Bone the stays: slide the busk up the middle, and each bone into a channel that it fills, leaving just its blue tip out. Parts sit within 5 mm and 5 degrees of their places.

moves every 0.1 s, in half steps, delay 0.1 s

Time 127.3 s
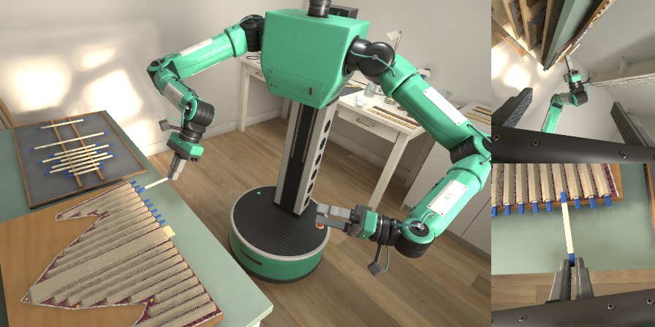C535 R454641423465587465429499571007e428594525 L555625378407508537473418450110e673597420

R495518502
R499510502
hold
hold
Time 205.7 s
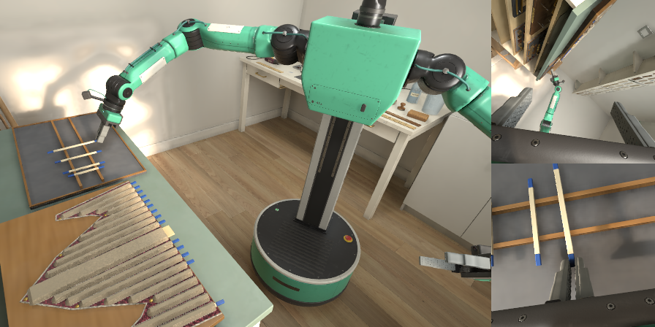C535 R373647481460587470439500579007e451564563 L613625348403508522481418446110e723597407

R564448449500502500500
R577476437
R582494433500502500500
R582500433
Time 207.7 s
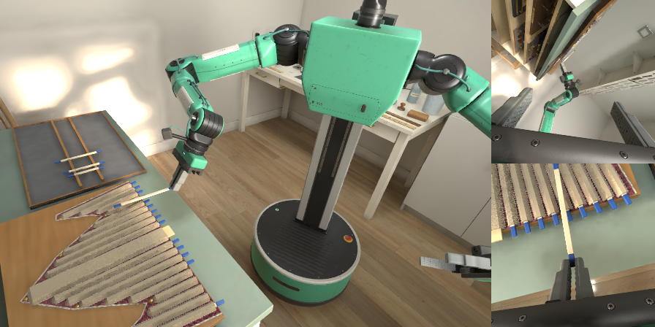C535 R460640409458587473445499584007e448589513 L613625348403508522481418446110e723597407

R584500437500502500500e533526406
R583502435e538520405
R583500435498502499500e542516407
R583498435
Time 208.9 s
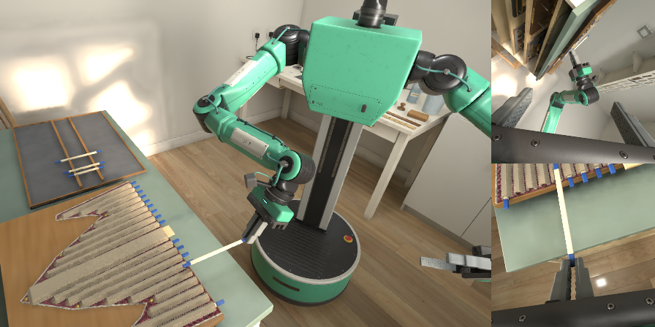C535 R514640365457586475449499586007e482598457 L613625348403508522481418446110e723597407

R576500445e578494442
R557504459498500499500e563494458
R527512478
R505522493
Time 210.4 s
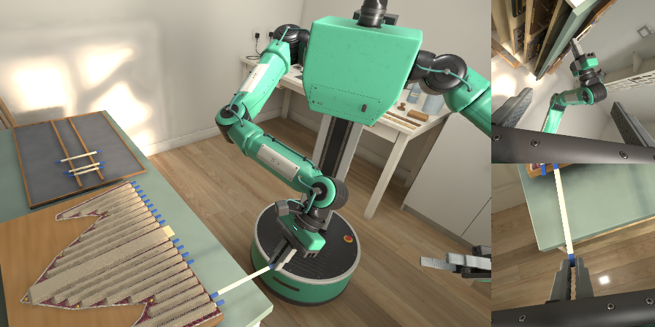C535 R528646353457587475450500586007e500599444 L613625348403508522481418446110e723597407

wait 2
R499498504
hold
R493498503
R487500498
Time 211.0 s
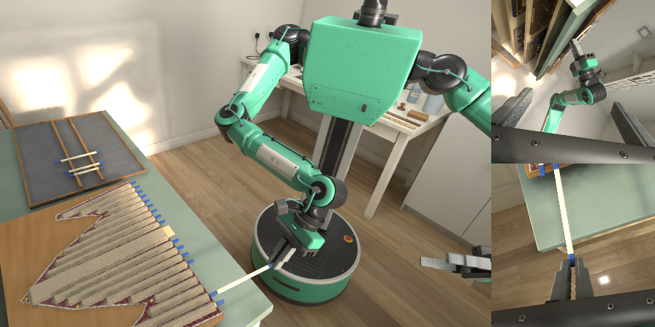C535 R528646354457587475450500586007e499599445 L613625348403508522481418446110e723597407

R485498494
R486498495
hold
hold
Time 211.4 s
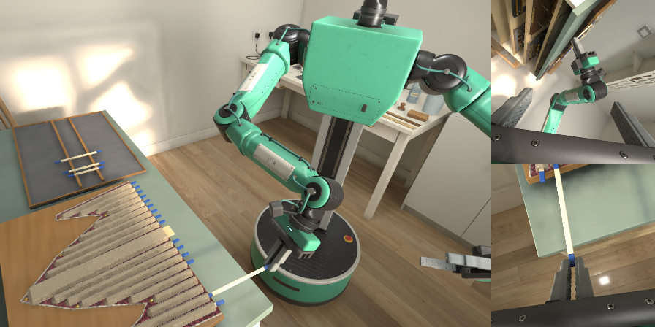C535 R525646352457587475450500586007e499599445 L613625348403508522481418446110e723597407

hold
R475498490
R453500477
R438502470
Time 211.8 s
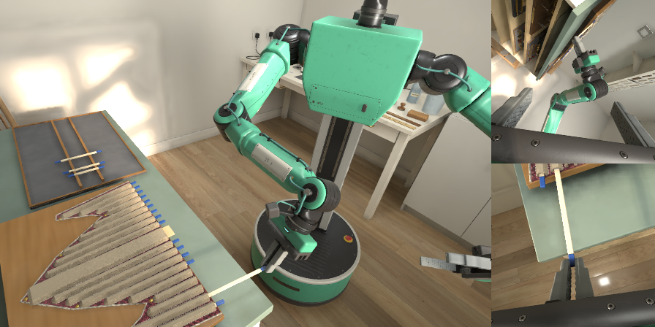C535 R522646350457587475450499586007e498598445 L613625348403508522481418446110e723597407

R435500468
R433496464e502476487
R429496461499502502500
R429498461
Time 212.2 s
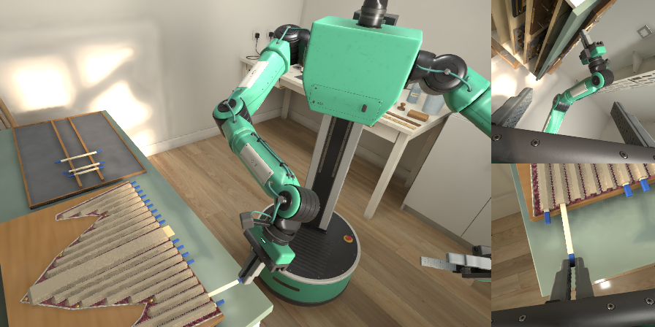C535 R509646342457587476450499586007e498595443 L614625348403508522481418446110e724597407

R436500463
R452502474
R467502485
R483502493
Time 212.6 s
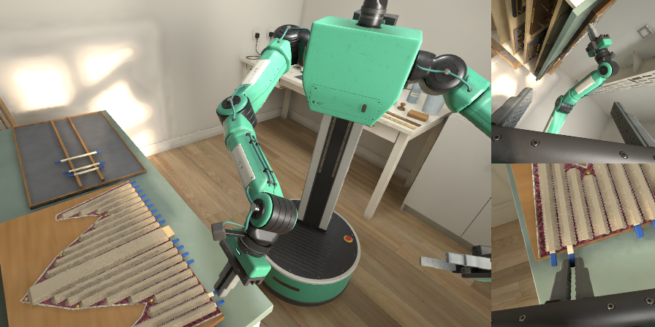C535 R496646335457587476450499587007e501591440 L613625348403508522481418446110e723597407

R493502500
hold
hold
R499502504500500500515
R499502504500500500509
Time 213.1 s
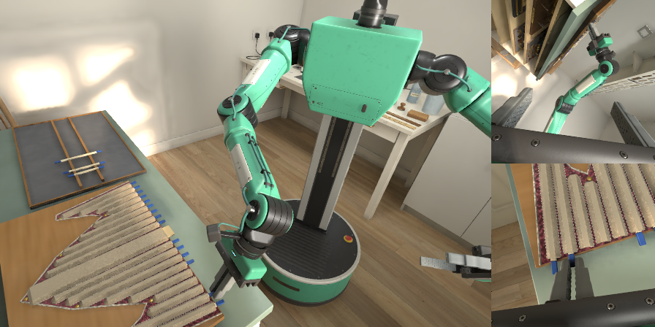C535 R495646334456587475450500587007e501590439 L613625348403508522481418446110e723597407

R501500503
hold
R507486505
R515466506
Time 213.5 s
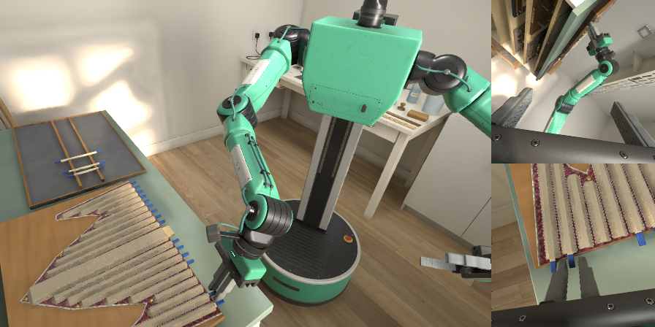C535 R495646334456587476450499587016e501590440 L613625348403508522481418446110e723597407

R503456521
R473464550
R444478571500498500500e415504553
R430490581e411506567
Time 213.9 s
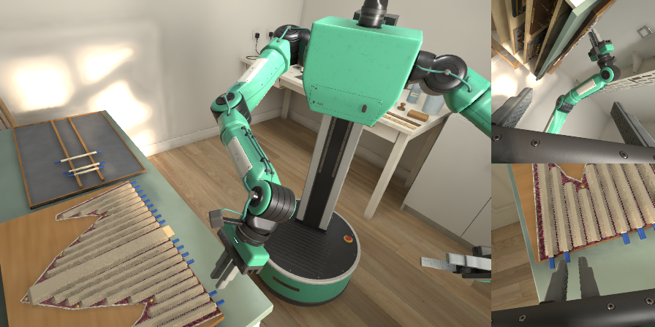C535 R494639339456586475450500587016e494590443 L614625347403508522481418446110e724597407

R427496586501498498500e416510573
R427500586501498498500e424512576
R428500584500498500500e430508578
R430502585500498500500e436506580
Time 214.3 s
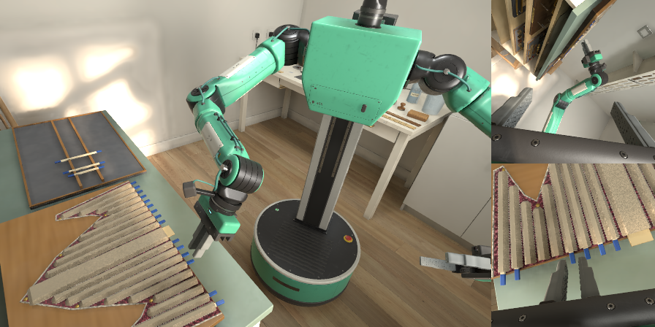C535 R479638356457587474448500586016e475592460 L613625348403508522481418446110e724597407

R425500585e441502583
R421500584501498498500e445496584
R423498585
R426496583500498500500
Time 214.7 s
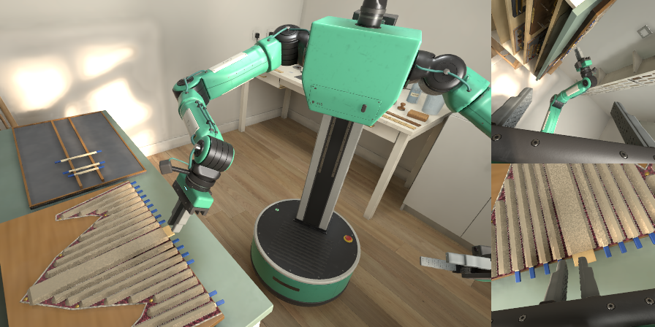C535 R463638374458587473447500585016e461592479 L613625348403508522481418446110e724597407

R428498584
R429502582500498500500
R426502583e469480585
R428502584502498501500
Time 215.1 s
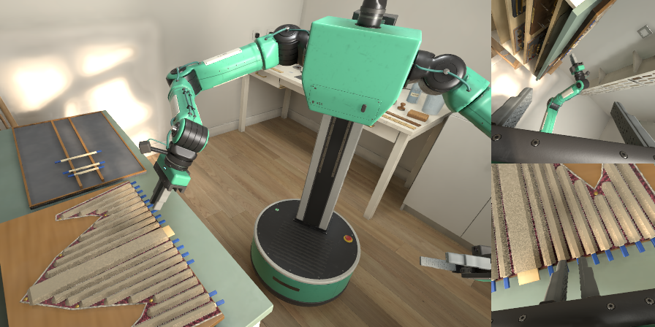C535 R448638392458587473445500584016e452590498 L613625348403508522481418446110e723597407

R431498584
R431498584500498500500
R430496581
R429496580500498500500
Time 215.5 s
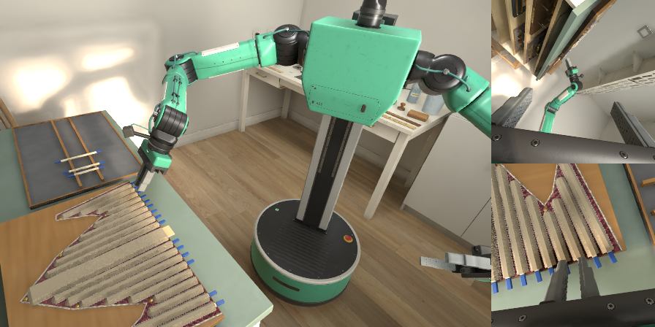C535 R432638410458586472444500583016e447585518 L613625348403508522481418446110e723597407

R429496580500496500500e494466573
R429498582
R432498582500498500500
R432498582
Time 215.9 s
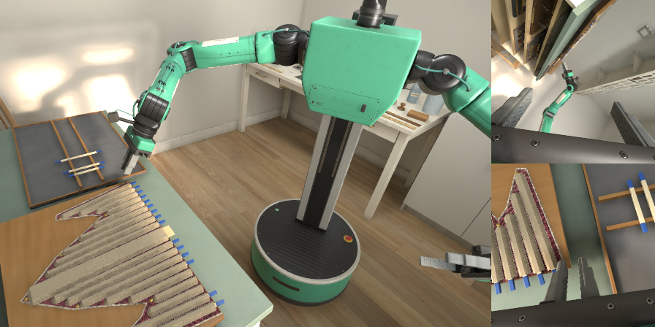C535 R416638427459586471443500582016e446578535 L613625348403508522481418446110e723597407

R430496581500498500500
R430498581
R430502581500498500500
R428508581
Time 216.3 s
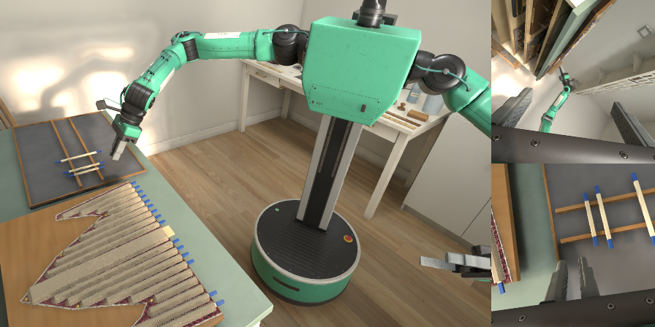C535 R401638444459586471441500581016e447572549 L613625348403508522481418446110e723598407

R428512581500498500500
R433518580
R442520571500498500500
R453520555
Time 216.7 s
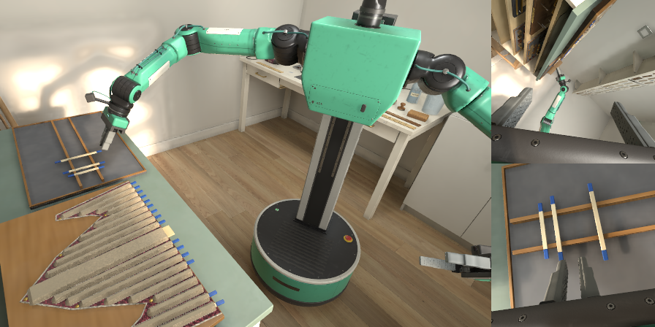C535 R385641462460587470440500580016e449567558 L613625348403508522481418446110e723598407

R469514535
R490506515
hold
hold
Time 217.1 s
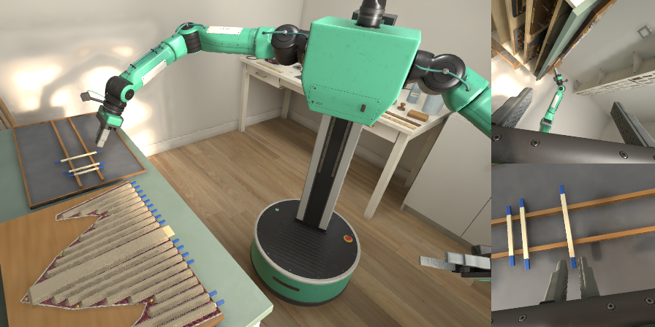C535 R378645470460587470440500580016e450566559 L613625348403508522481418446110e723598407

hold
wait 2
R503498499
R504496498
hold
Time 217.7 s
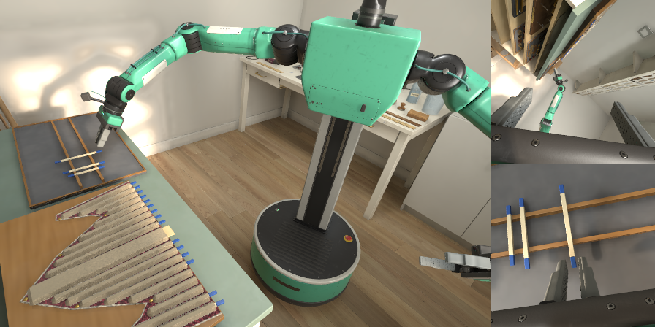C535 R378645470460587470440500580016e450566559 L613625348403508522481418446110e723598407

R502498501
hold
R502500501
R501512503
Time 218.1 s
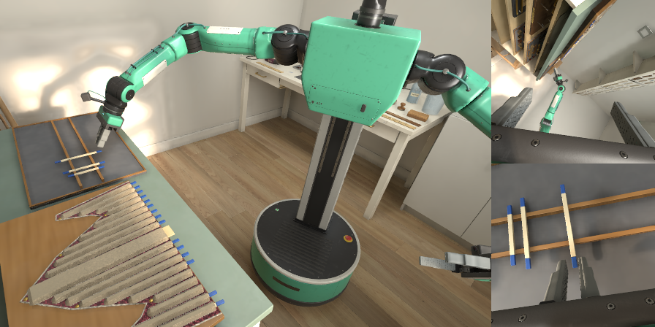C535 R378645469460587470440500580016e449567559 L613625348403508522481418446110e723598407

R501524503
R501530503
R499530504
R501520503
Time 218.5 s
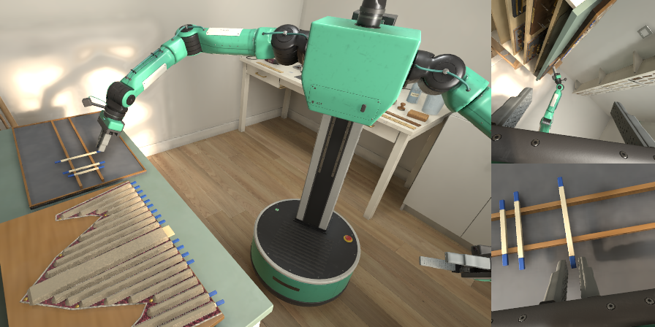C535 R378650470460587470440500580016e449568558 L613625348403508522481418446110e723598407

R502508501
hold
hold
R503498502500500500484
hold
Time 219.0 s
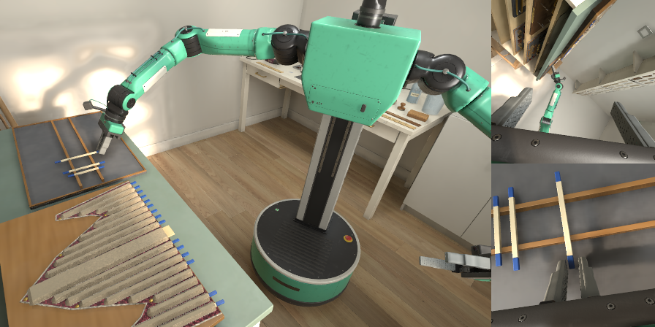C535 R378652470460587470440500580016e449569557 L613625348403508522481418446110e723598407

R502498501
hold
R502494501
R501480498
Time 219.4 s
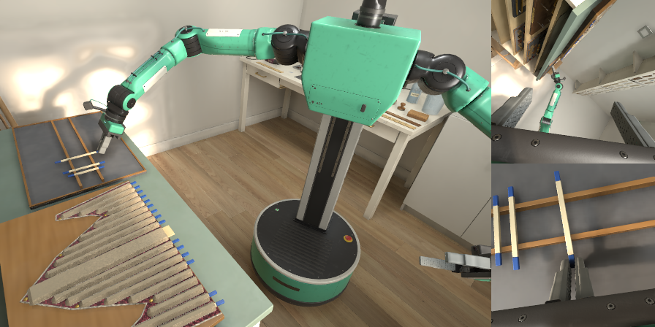C535 R378653470460587470440500580007e449569558 L613625348403508522481418446110e723598407

R505464496
R520442485
R539428471
R564444452
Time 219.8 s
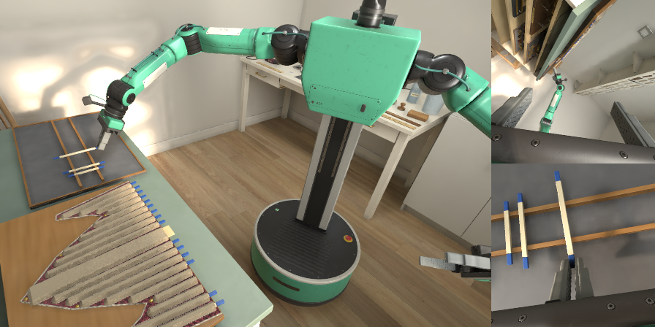C535 R380646468460587470440500580007e449567559 L613625348403508522481418446110e723598407

R583474438
R587494433500502500500e490510472
R587504436e491516467
R590502433
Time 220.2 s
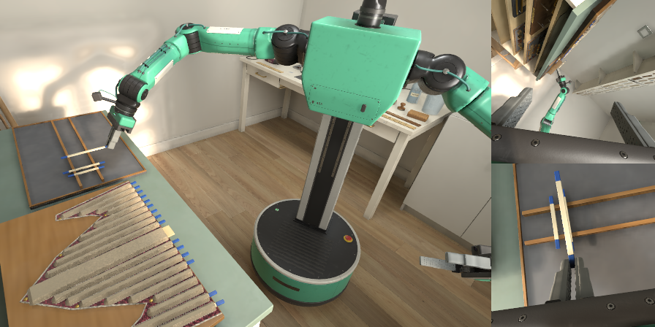C535 R396639456460587471440499580007e449567557 L613625348403508522481418446110e723598407

R591504434
R589500430500502500500
R588498432
R588496434
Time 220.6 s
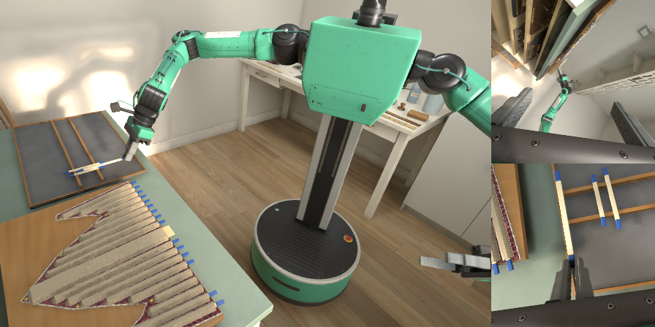C535 R415639441459587471441499581007e447573548 L613625348403508522481418446110e723597407

R588496439e495528441
R587498440
R583500438500502500500
R583502438
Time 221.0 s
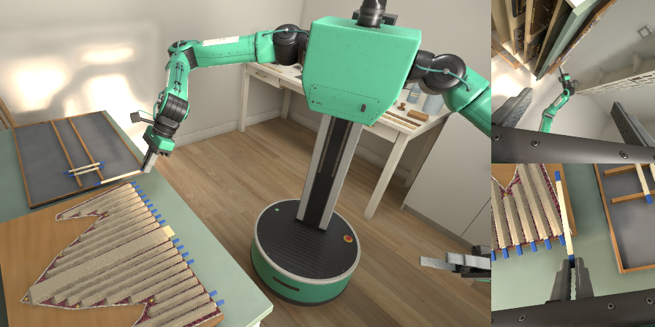C535 R434639427459587471441499581007e446580535 L613625348403508522481418446110e723597407

R586504435
R586500435498502499500e513532410
R586494435e516526409
R586492435e522526408
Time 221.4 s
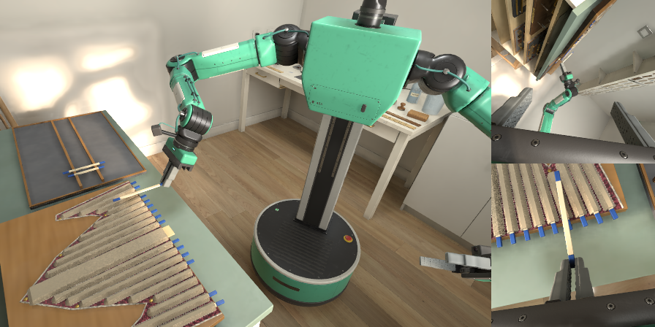C535 R452640413459587472443500582007e448588517 L613625348403508522481418446110e723597407

R587496436500500500500e529528404
R586498435e534526404
R588502432500502500500e540524402
R589504433
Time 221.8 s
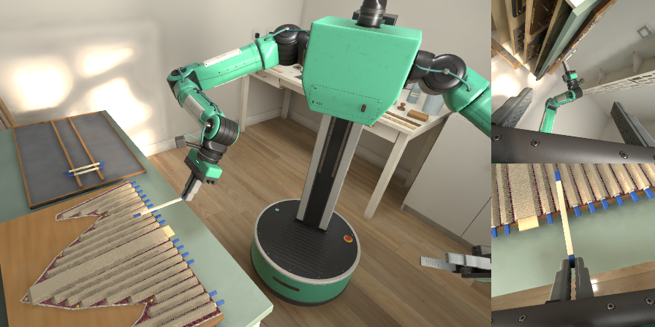C535 R471639398459587472443500582007e453593498 L613625348403508522481418446110e723597407

R589502433
R588502434
R587500436499502502500e560510412
R588500439e563504415
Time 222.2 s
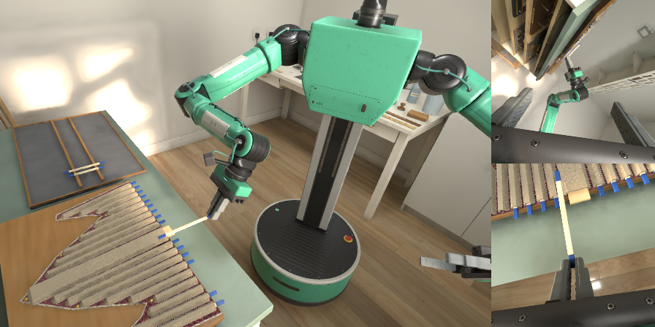C535 R490640383459587473444499583007e464598477 L613625348403508522481418446110e723597407

R586498442e565504423
R575500450498500499500e561504435
R559502460
R530510477
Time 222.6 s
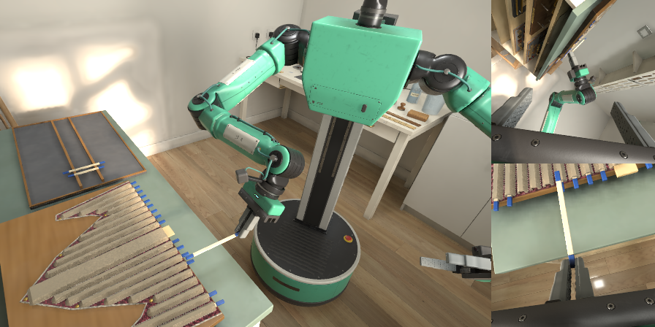C535 R509640370458586473445499584007e478599460 L613625348403508522481418446110e723597407

R506520495
R496524502
R495518504
R498510503
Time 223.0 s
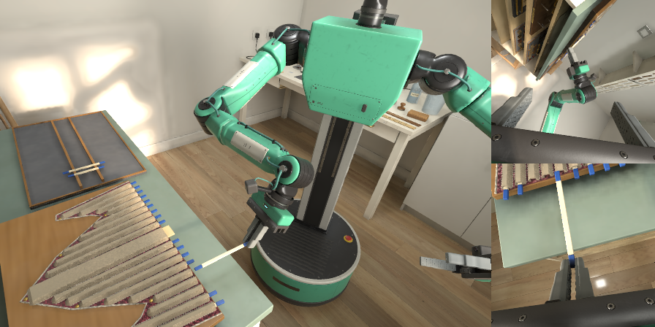C535 R512644366458586473445500584007e482601458 L613625348403508522481418446110e723597407

R499502502
hold
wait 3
R498498503
hold
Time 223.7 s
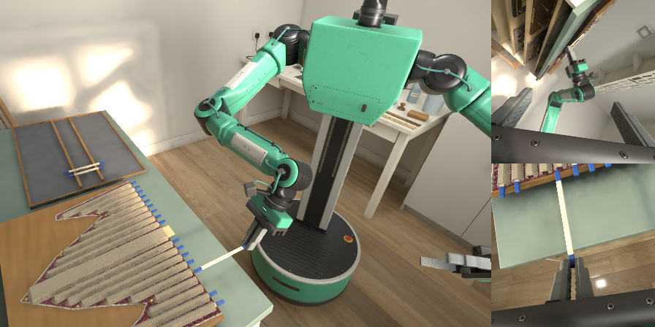C535 R512646366458586472445500583007e482602458 L613625348403508522481418446110e723597407

R498498503
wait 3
R497498505
R493498507
R491498503
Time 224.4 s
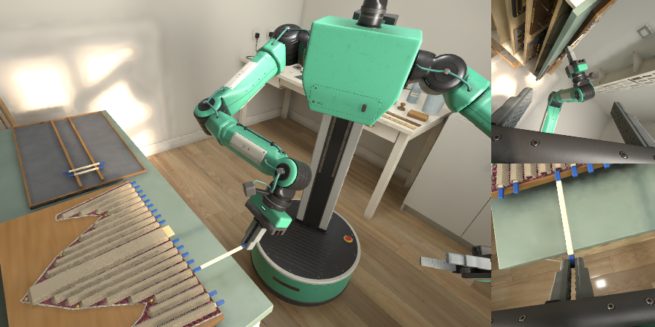C535 R512646367458586472445500583007e482602459 L613625348403508522481418446110e723597407

R488498497
R487500494
R488500497
R491498499
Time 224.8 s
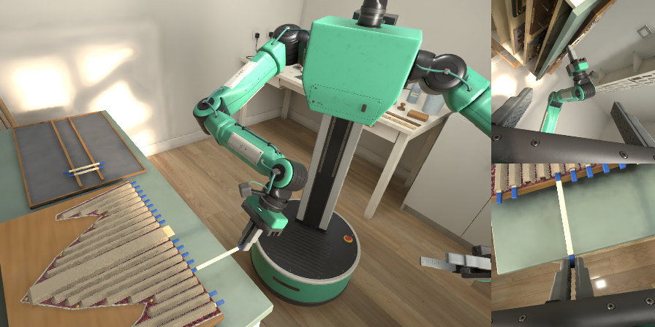C535 R509646366458587473445500583007e481601459 L613625348403508522481418446110e723597407

hold
hold
hold
R477498487
R454498471
